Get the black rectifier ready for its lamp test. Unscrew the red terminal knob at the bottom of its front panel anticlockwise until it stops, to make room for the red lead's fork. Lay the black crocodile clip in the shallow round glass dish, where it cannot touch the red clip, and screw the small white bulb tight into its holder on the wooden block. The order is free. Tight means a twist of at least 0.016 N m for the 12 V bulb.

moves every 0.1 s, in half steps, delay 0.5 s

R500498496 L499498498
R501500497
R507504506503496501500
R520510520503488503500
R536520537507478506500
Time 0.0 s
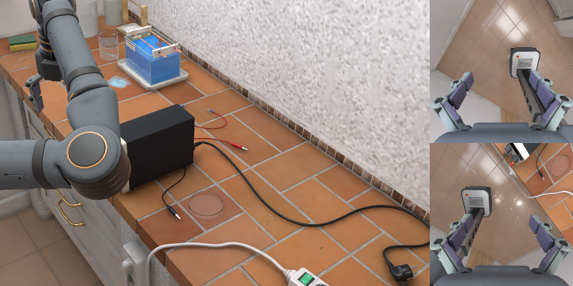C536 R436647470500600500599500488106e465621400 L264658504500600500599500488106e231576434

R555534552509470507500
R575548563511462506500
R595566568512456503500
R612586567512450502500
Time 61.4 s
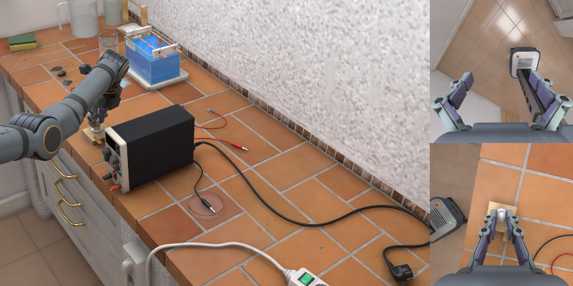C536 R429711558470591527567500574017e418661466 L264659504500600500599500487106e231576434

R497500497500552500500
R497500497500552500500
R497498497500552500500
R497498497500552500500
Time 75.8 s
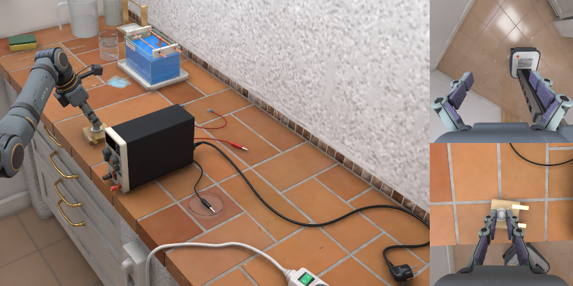C536 R427711558535591522554500416018e398671465 L263659504500600500599500487106e231576434

hold
R501500497500506500500
hold
hold
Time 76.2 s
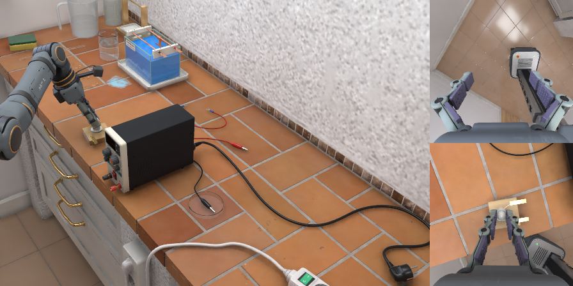C536 R427711558539591512529500404018e396663470 L263659504500600500599500488106e231576434

hold
hold
R501500497501502502500
R501500497501504502500
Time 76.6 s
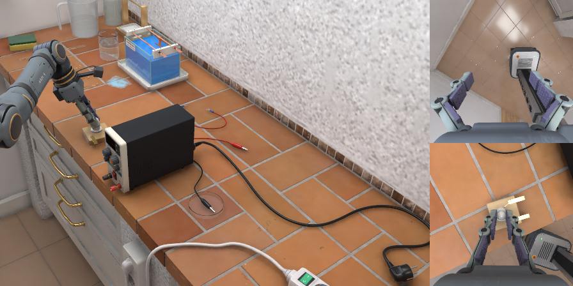C536 R427711558540591508519500402018e396658473 L264659504500600500599500487106e231576434

R501498497500508500500
R501498497500510500500
R501498497500510500500
R501498497500510500500
hold
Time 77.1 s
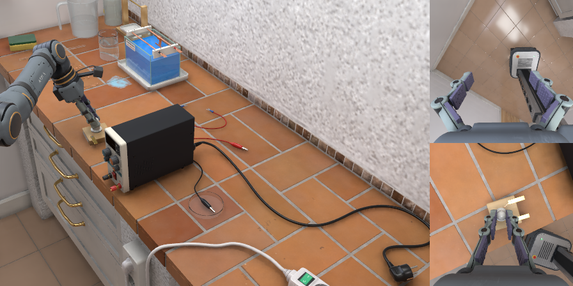C536 R427711558540591507518500402018e396657473 L263659504500600500599500488106e231576434

hold
hold
hold
hold
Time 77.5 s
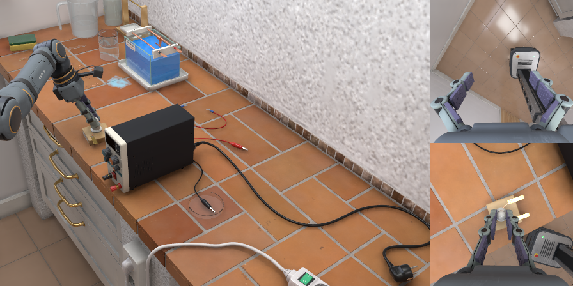C536 R426711559540591505514500401018e396654474 L263659504500600500599500488106e231576434

R502498495501500502516
hold
hold
hold
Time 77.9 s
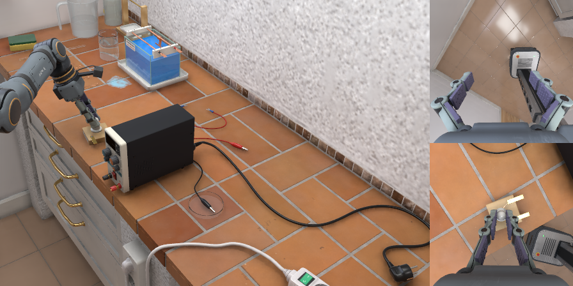C536 R426711559541591504511500401017e396651475 L263659504500600500599500487106e231576434

hold
hold
R499496494
R496486491
R490474487502500499540
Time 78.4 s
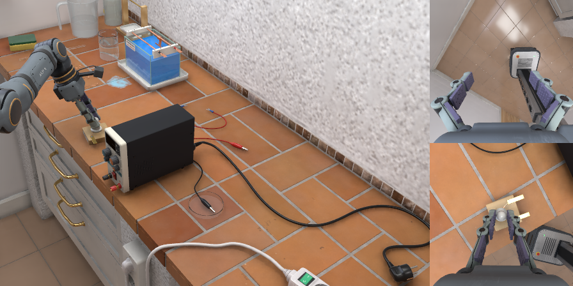C536 R427711559540592504511500401028e397651475 L263659505500600500599500487106e231576434

R483458481500500500540
R477444473500500500540
R471428464500500500540
R463418455500500500540
R456412443499500498540
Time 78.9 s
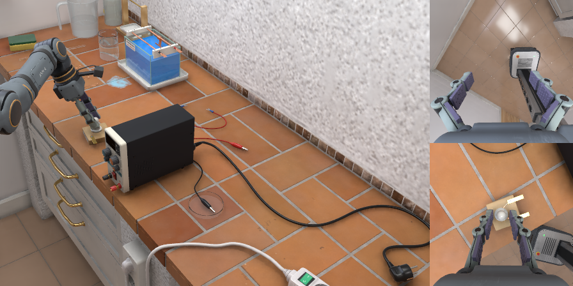C536 R426710559540592504511500401034e397651475 L263659505500600500599500487106e231576434

R450412435497502499537
R452420429
R457432431498502501500
R471454449
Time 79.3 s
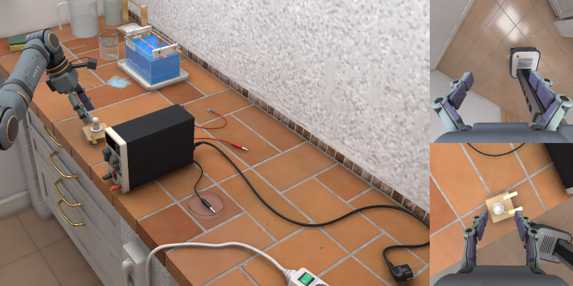C536 R423702555540591505511501401062e394659472 L263659505500600500599500487106e231576434

hold
hold
hold
hold
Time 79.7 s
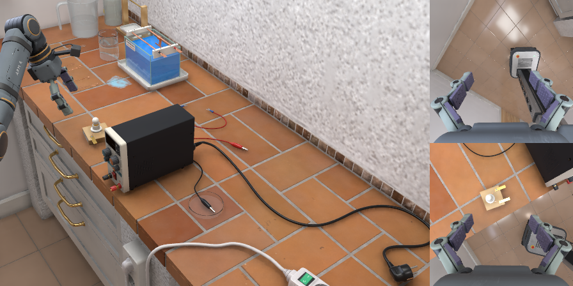C536 R415689546541591506511501401106e389667468 L263659504500600500599500487106e231576434

hold
hold
hold
hold
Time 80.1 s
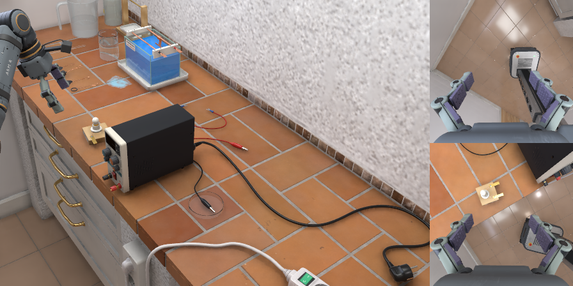C536 R412685542540591505511501401105e386670466 L263659504500600500599500487106e231576434

hold
hold
hold
hold
hold
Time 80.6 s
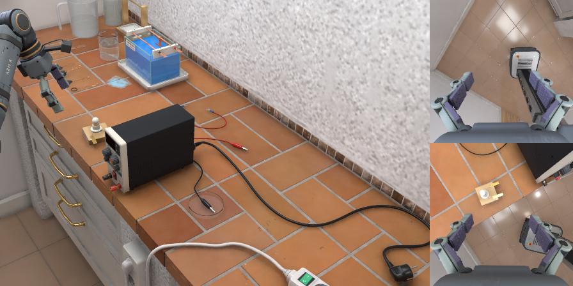C536 R412685542540591505511500401105e386669466 L263659504500600500599500487106e231576434

hold
hold
hold
hold
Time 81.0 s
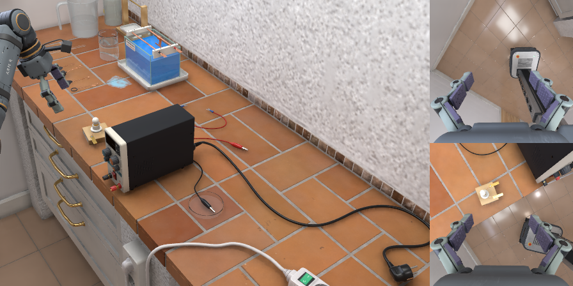C536 R412685542540591505511500401105e386669466 L263659505500600500599500487106e231576434

hold
hold
hold
hold
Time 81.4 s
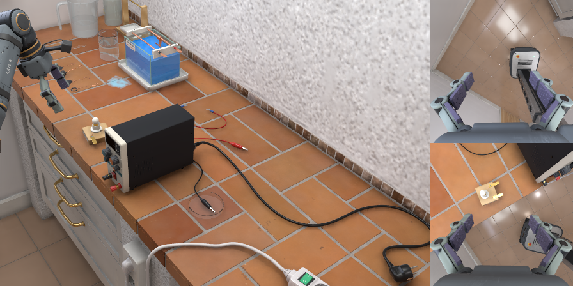C536 R412685542540591505511500401105e386669466 L263659504500600500599500487106e231576434

done
